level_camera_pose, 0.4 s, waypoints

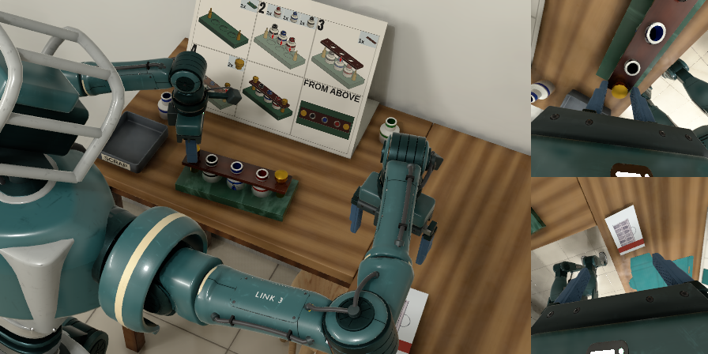R 224 1170 879, 0 100 0, 85 0 -52, 110. L -123 1324 1223, 0 100 1, -5 1 -100, 41. Base. Camera 1412, 1 76 65, 100 -2 0
R556793470500600500585500448110 L469831556500600501495501400041 B500500500

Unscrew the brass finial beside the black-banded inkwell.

R556792470 L469831556500600500450501413041 B500499500
